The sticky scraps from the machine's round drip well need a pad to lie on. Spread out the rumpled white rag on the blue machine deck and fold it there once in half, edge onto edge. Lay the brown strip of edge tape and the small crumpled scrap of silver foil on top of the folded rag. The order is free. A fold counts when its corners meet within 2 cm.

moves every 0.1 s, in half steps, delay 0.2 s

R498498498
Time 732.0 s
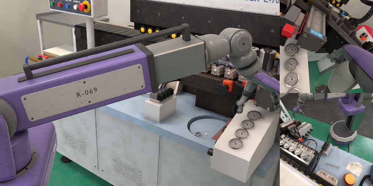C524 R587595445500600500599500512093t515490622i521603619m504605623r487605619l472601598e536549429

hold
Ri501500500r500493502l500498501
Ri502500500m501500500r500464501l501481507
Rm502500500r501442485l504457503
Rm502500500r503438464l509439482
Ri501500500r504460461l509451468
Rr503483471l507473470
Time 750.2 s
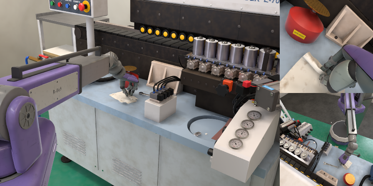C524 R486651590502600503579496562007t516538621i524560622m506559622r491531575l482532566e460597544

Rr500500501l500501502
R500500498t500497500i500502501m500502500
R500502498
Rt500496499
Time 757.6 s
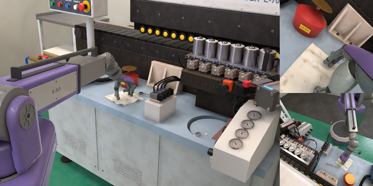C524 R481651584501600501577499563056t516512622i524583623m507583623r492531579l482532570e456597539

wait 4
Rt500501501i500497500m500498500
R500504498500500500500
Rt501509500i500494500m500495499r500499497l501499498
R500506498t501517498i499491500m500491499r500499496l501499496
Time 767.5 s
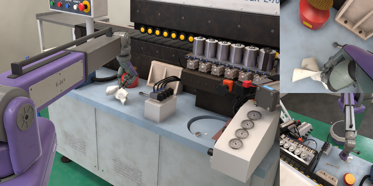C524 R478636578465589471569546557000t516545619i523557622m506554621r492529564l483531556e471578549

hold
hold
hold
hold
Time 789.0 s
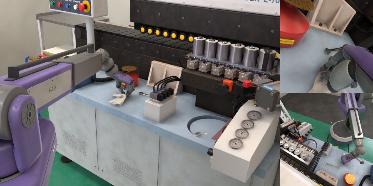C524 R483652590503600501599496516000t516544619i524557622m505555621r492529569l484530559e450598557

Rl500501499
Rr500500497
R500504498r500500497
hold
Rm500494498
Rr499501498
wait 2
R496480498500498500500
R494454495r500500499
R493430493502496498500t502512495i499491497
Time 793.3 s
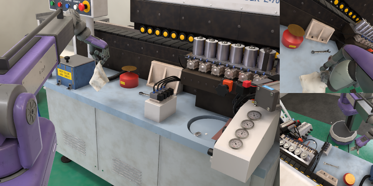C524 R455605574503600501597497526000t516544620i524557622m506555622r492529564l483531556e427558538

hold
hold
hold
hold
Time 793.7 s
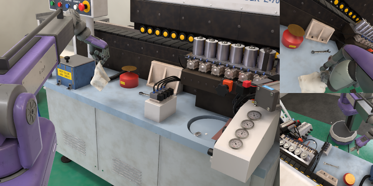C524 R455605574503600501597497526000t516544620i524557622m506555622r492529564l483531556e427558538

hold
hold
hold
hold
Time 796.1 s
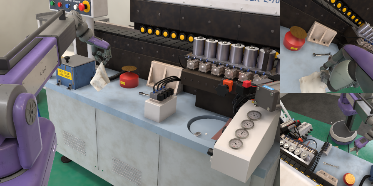C524 R458607578505600502594495533000t516544620i524557622m506555622r492529564l483531556e430560539

R562536565507462489500
R558536560507462491500
R551538553507464491500
R529542531509476489500
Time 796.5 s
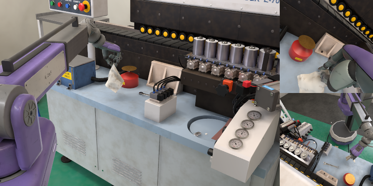C524 R469614591510599506583488554000t516544620i524557622m506555622r492529564l483531556e440568544

R505546507511488489500
R484542484511496491500
R473536473509500495500
R465528466
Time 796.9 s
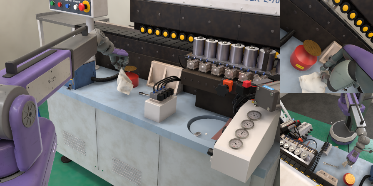C524 R476622598514598512572481567000t516544620i524557622m506555622r492529564l483531556e447578545

R464524462
R462522462
R463522464498500500500
R463524466498500502500
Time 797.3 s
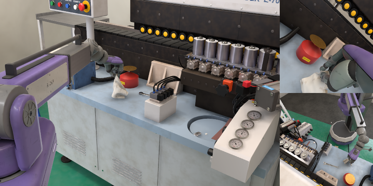C524 R470629593517597517571476566000t516544620i524557622m506555622r492529564l483531556e441585538

R467524467498500504500
R467524467496500504500
R471524471
R482516482498500502500
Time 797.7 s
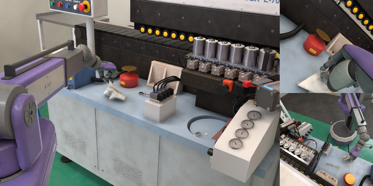C524 R462634586517597516571477566000t516544620i524557622m506555622r492529564l483531556e435588531

R493506491
hold
hold
hold
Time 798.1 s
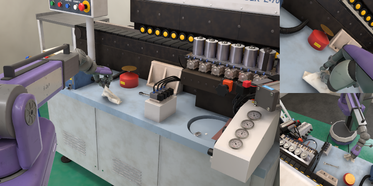C524 R458638582515598514571479567000t516544620i524557622m506555622r492529564l483531556e432591528

hold
R494508495495500506500
R487518491491500509500
R483524488491500511500
R485524488489500511500
R489522491486500517500
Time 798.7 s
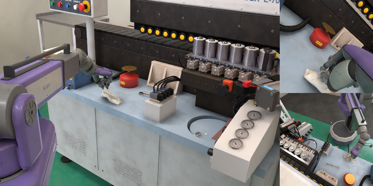C524 R457640581513599511572483567000t516544620i524557622m506555622r492529564l483531556e432591529

R491520493482500520500
R492520495480500522500
R494518495480500522500
R498512498486500515500
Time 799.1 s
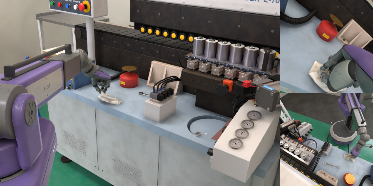C524 R454645579502600502573497568000t516544620i524557622m506555622r492529564l483531556e433592531

hold
hold
hold
R504498500t501510496i498492498m500495498r499500500l500500502
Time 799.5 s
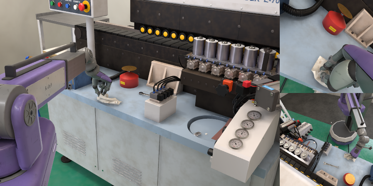C524 R453648578492599493573511568000t516544620i524557622m506555622r492529564l483531556e437591535

R506498503t500503499i498496499m500498499r499501505l500501504
R508498505t499492502i499503501m500505501r499502512l500501511
R506498505i500501500m500503501l500500508
R506498505t499489502i500505501m500507501l500500506
R506494503t499495501i500502500m500502500r500501503l500501502
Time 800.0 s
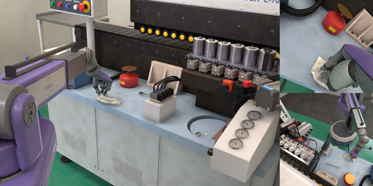C524 R454648579492599493573511568000t516543620i523557622m506556622r491529569l482532561e437591536

R504478500502500496500t500495500i500504501m500504500r500501502l500501505
R502458498507500495500t500498500
R503448488507500493500t500495500i500505500m500505500
R510448477507500495500t500493500i500506500m500507500
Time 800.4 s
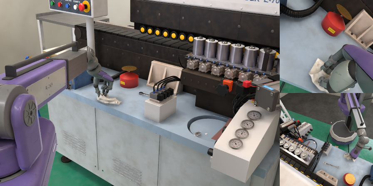C524 R455646580493600493573510568012t515534622i523561622m506561623r491531577l482532567e438590537

R523454454502500498500t500494500i500505500
R533460435
R537466429498500504500
R533470437i500501500
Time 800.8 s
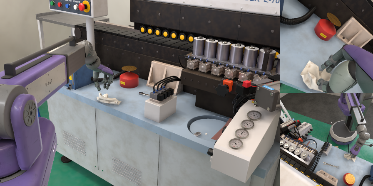C524 R457637576496600497573505568026t515527622i524567623m506568623r491532578l482532570e438583530

R520482460498500502500
hold
R502498498498500500500
hold
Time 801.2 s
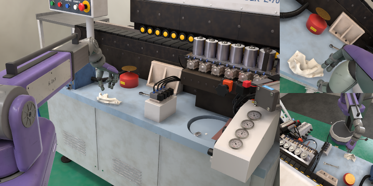C524 R463631565495600496573506568028t515526622i524569623m506569623r491532578l482532570e444578519

R500498498
R498500504502492500500t500501500i500499500m500499500
R494502516504476498500
R493506525504464498500i500498500m500501500
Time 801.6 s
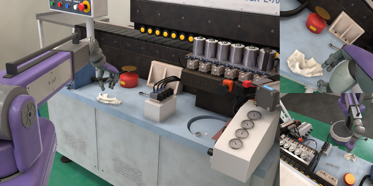C524 R463631564495600495573507568028t515526622i524569623m506569623r491532578l482532570e444578519

R493506529504460498500t501505499i500496499m500498499r500499498l501500500
R493508527506460499500t500501500i500499500m500499500r500500499l500500501
R493506527508458499500t500502500i500498500
R491506527508458499500t501508498i499495499m500497499r500499497l500500499
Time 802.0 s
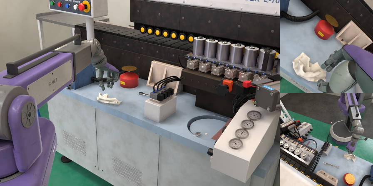C524 R462632568497600496558505581025t515528622i524567623m506569622r491532578l482532570e446579520

R491506529506460499500t500500501i500499500m500499501r500499500l500501501
R493508529506460499500t500501500i500499500m500499500
R493508529506458499500t500505499i500497500m500497500r500500498l501500499
R493508525506458499500t499500500i501500500m500498500r500501500l501500501
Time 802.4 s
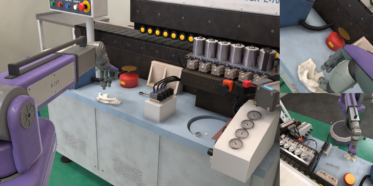C524 R460634573498600499536501593017t516532621i523563623m506567622r491531577l482532569e450581522

R494510523506460499500t500502500i500499500m500499500
R494518521506466501500t499496501i500502500r500500501
R492532521502474500500
R492544517500484500500
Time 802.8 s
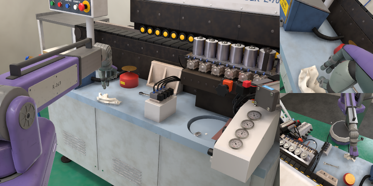C524 R459636580500600503505497600015t515533621i524563623m506564622r491532578l482532570e455584526

R493552511498490500500
R496550504
R498542500
R500528500
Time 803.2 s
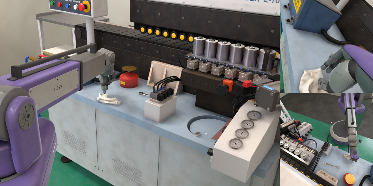C524 R457643584500600504492496600018t515531622i524564623m506565623r491531579l482532570e457591530

hold
hold
hold
R500498498
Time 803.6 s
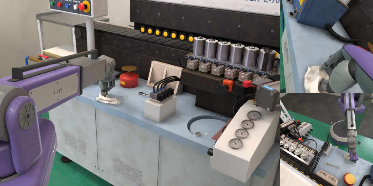C524 R457651584500600503491497600019t515531622i524564623m506565623r491531579l482532570e457597531

hold
R500500498
R500502498
R500506498
hold
Rt501500501
Rm500499500
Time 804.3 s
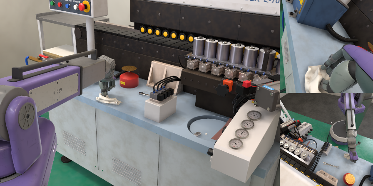C524 R457651584500600503491497600018t515531621i524564623m506565623r491531579l482532570e457597531

R500504500m500501500
Rt501506498i500497499m500497499r500500498l500500499
Rt502513496i499494499m500494498r500499496l501499497
Rt502517494i499492498m499491497l502499496
Rr500499496l502499496
Ri499495499m500496499r500499496l502500496
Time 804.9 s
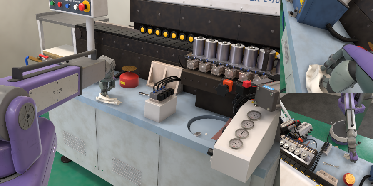C524 R457651584500600503491497600006t516539619i523560622m506561621r491531577l482531568e457597531

R500502498m500498500r500499496l501499496
Rt500503499i500496499m500498500r500499496l501499496
R500504498t500504499i500496499m500497500r500499496l501499496
Rt501505498i500495498m500497499r500499496
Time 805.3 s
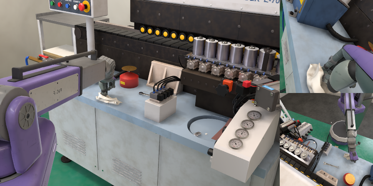C524 R457652584500600503491497600000t516547617i522557621m506556620r492530573l484530563e457598531

Ri499495499r500499496l500500498
R500506498t501505498r500499496
Rm500498499r500499496l500501499
R502504498t501507498i499494498m500496499r500500496l500501499
Rl500501499
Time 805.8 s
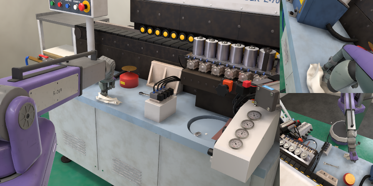C524 R457652584500600503491497600000t516547617i523555621m506554620r492528567l483530558e457598531

hold
R500506498t501508497m500496499r500500497
Ri499493498
Rr500501498
Rr500501498l501500500
Rt501509496m499496498
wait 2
R504480498i499493498
R508456501
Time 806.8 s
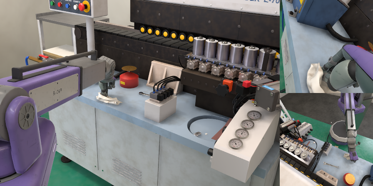C524 R457652584500600503491497600000t516547618i523555621m506552620r492529564l483531556e457598531

R512434503
R512428503m500495498
R514426501
R512440501t499494503i500497499m501503502r499502514l499502515
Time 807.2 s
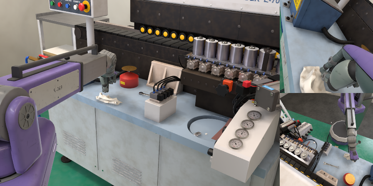C524 R458643585500600503491497600000t516548618i524555621m505553620r492529564l483531556e458592531

R506464501t499496503m501500502
R502488500t499497503l499502512
Rt499498502i500499500m500499501
Rt500502499i499497499m500499499r500500498l501500499
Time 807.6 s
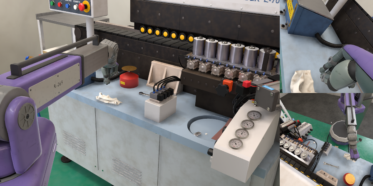C524 R460634585500600503491497600000t516544621i524553621m506553622r492531577l482532569e460582532

R500500498498510500500t500503499r500499496l501499497
R502502498496524502500i499497499r500499496l501499496
R504506498494534501500t500503499m500499500r500499496l501499497
R504506498494538501500r500499496l501500497
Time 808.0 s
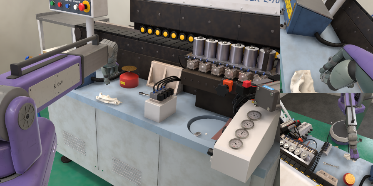C524 R460634585500600502495498600000t515543621i524552620m507553622r492531576l482532568e460582532

R504506496492538501500r500499496
R504506496492538503500r500500497
R504506498492536503500r500500497
R504506498494536501500
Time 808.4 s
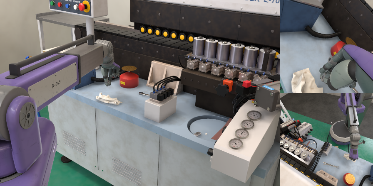C524 R461636585498600497521503598000t515544621i524552620m507553623r492529572l483531564e455582533

R502506496494536501500
R502506496492538501500
R502506498492538501500
R502506498492536501500
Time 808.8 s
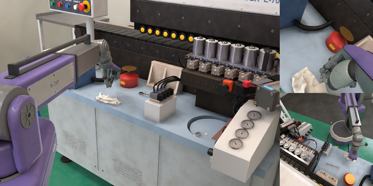C524 R462637584495600494541507591000t515544621i524552620m507553623r492530571l483531563e451583535

R502516496494526501500
R503526494496514500500
R499536492
R495540489
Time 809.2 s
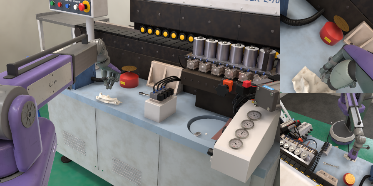C524 R462639584492599490561513578000t515544621i524552620m507553623r492530571l483531563e448583539

R495540489500500500500
R497534494
R496524496
hold
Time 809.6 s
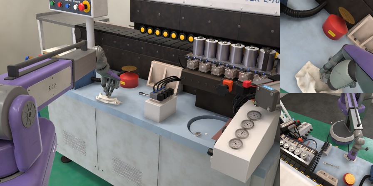C524 R461648582492599490563513577000t515544621i524552620m507553623r492530571l483531563e447590539

Rt501512495i498492497m499494497r500500499
Rt504525486i496486494m498487493r500500498l501500500
Rt506534477i494481491m498482489r500500496l501500498
Rr500499496l501500496
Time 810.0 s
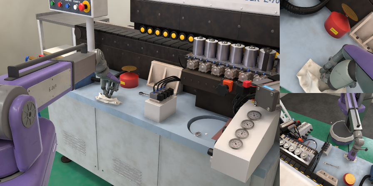C524 R461650582492599490563513577000t515545621i524552620m506552622r492530571l483531563e447593538

Ri496481491m496484490r500499496
Rt506532478m498484490r500499496l501500497
Rm498483490r500500496l500500498
Ri494483491l500500498
Rr499500497
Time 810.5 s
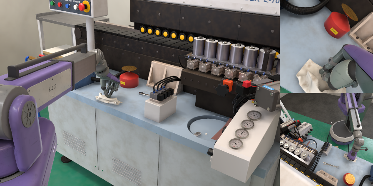C524 R461650582492599490563513577000t515547620i524549619m506550621r492528566l483531559e447593538

Rt506532478
Rl501500500
hold
R502504500500500504500
R502508500497500506500
R502508498
R500506498
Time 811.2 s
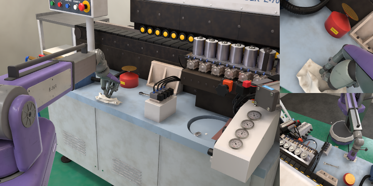C524 R461651582491599489563514577000t515547620i524550620m506549621r492528564l483531557e447593539

hold
R500504498t506532479m498485490
R502498500505500494500t504523486i496489495m499491494r500501502l501500503
R504496502509500491500t501509497i498496499m500498499r500501506l500500504
R504494504511500491500t500493502i500505502m500507502r499502513l500501512
